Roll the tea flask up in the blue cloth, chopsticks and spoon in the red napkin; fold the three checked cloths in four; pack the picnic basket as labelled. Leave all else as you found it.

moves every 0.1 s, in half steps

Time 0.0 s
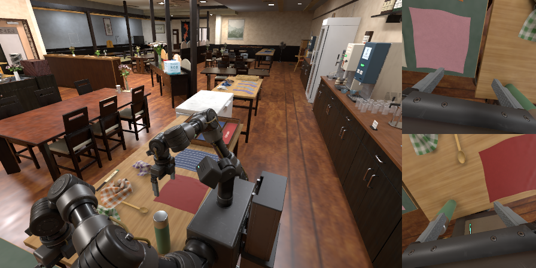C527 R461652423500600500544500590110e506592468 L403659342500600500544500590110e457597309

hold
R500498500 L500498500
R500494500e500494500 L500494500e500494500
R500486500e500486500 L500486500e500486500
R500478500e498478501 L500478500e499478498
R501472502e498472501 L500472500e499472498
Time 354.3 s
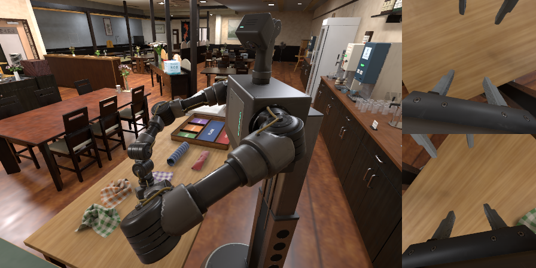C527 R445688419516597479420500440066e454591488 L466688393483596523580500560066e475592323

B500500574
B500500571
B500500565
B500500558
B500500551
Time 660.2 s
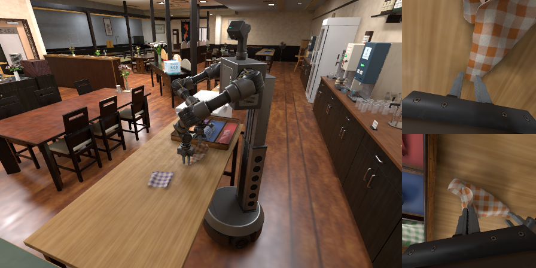C527 R500684579500600500510500400002e461591620 L476707544500600500595500470025e487599497

L501514502
L501514502500500500496
L503508501
L502502499500500500493
L503502498
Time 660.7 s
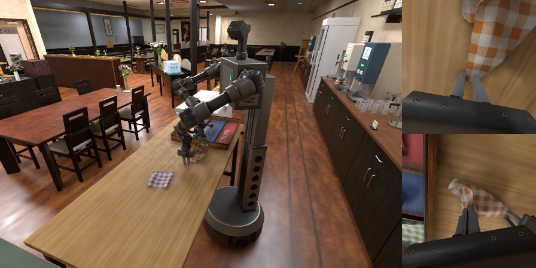C527 R500684579500600500510500400002e461591620 L476710544500600501595500470018e487601497

L503502498498500501496
hold
L503504498500500500496
L505504497
L505502497500500500497
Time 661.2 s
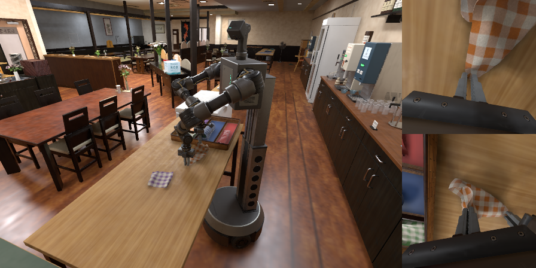C527 R500684579500600500510500400002e461591620 L477710543500600500595500470010e487601497

R500500500 L505504497
L502504496500500500497
L505504497
L503504498500500500506
L503504498
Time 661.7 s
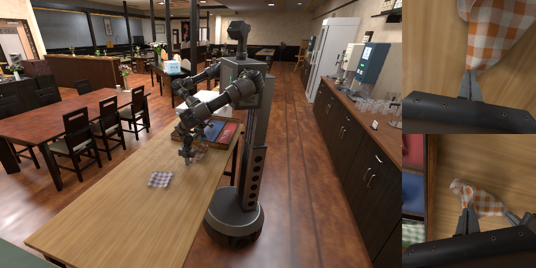C527 R500684580500600500510500400002e461591620 L477710543500600501595500470002e488601496

hold
L503504498498500501497
hold
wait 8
L499502498
L499500498
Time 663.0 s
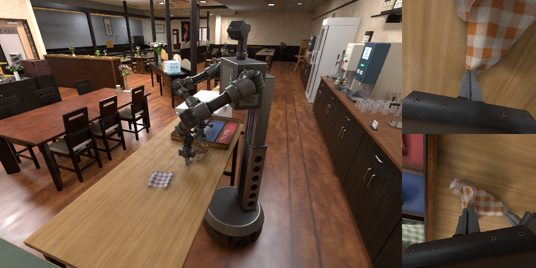C527 R500684579500600500510500400002e461591620 L478710543500600500595500470001e488601496

L500496500
L500490500
L500484500
L501482502
L501478502
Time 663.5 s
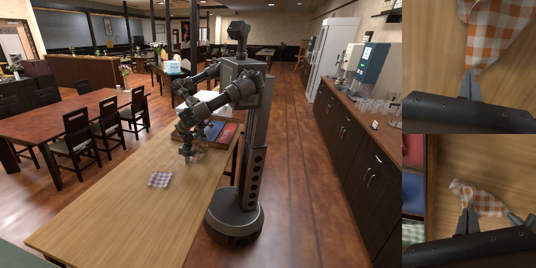C527 R500684579500600500510500400002e461591620 L478706543500600500595500470001e487599495

L502474503
L501476502
L501482504
L499490503
hold
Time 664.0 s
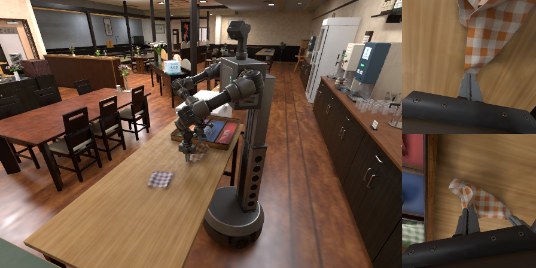C527 R500684579500600500510500400002e461591620 L478702544500600500595500470001e486596495

hold
hold
hold
hold
R499494503500496500500 L500492500
R497488507500490500500 L498482501
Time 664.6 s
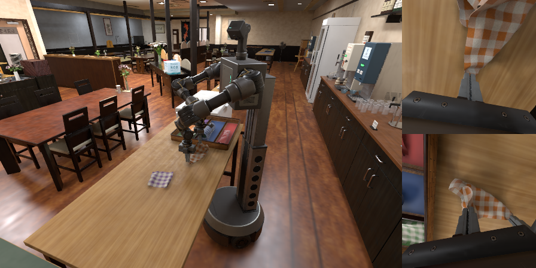C527 R500684580500600500511500401002e461590620 L478701544500600500595500470001e486596494

R496482508500486500500 L495470503500502500500
R496478508500482500500 L493462504500504500500
R494476509500480500500 L493458504
R493476512500478500500 L493458504500504500500e487466499
R492476513500480500500 L494460502e488466501
